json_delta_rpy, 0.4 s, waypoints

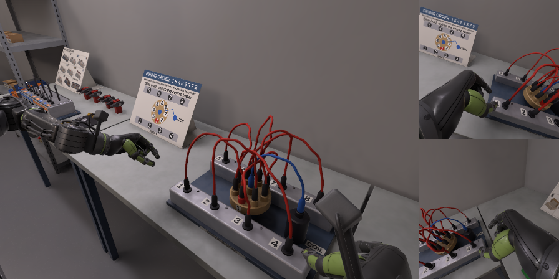R 424 -456 281, 48 59 -65, 78 -63 1, 32, tips 15 14 124, 15 79 125, 7 43 74, -10 40 66, -22 40 59. L 493 57 183, 37 -67 -65, -87 -49 0, 12, tips 15 -28 124, 15 -66 126, 6 -44 74, -10 -40 66, -21 -39 59. Base. Camera 141 -473 602, 65 57 -50, 65 -76 -2

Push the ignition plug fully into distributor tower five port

{"right": {"position": {"x": 0.7, "y": -0.8, "z": -0.6}, "grip": 0.34, "thumb": {"thumb_x": 0.1, "thumb_y": -0.3, "thumb_z": -0.2}, "index": {"index_x": 0.1, "index_y": 0.5, "index_z": -0.2}, "middle": {"middle_x": 0.0, "middle_y": 0.1, "middle_z": -0.4}, "ring": {"ring_x": 0.0, "ring_y": 0.0, "ring_z": 0.2}, "little": {"little_x": 0.2, "little_y": 0.0, "little_z": 0.0}}, "left": {"position": {"x": 30.7, "y": -139.1, "z": -35.9}, "rotation": {"roll": -0.7, "pitch": -0.6, "yaw": 19.9}, "thumb": {"thumb_x": 0.5, "thumb_y": -0.3, "thumb_z": 0.2}, "index": {"index_x": -0.2, "index_y": 0.2, "index_z": -0.1}, "middle": {"middle_x": -0.1, "middle_y": -0.1, "middle_z": 0.2}, "ring": {"ring_x": -0.1, "ring_y": 0.1, "ring_z": -0.8}, "little": {"little_x": 0.3, "little_y": 0.1, "little_z": 0.1}}}
